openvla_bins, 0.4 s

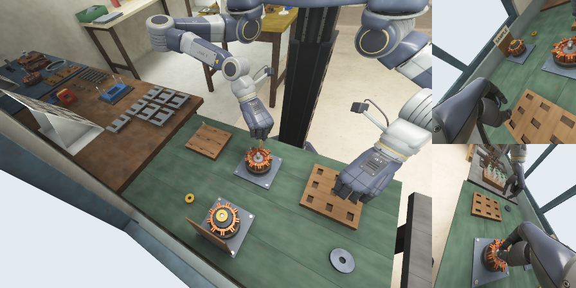R 156 -23 650, 17 68 71, 43 60 -67, 0, tips 15 39 125, 17 51 125, 7 44 65, -10 42 58, -22 41 53. L 328 116 498, 17 62 77, 83 -51 22, 5, tips 15 -33 124, 16 -61 125, 7 -44 74, -10 -40 66, -22 -39 60. Base. Camera 1441, -17 -62 -77

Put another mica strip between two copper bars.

137 139 115 138 164 173 0 128 128 128 128 128 128 128 128 128 128 128 128 128 128 128 128 128 128 128 128 128 12 128 128 128 128 128 128 128 128 128 128 128 128 128 128 128 128 128 128
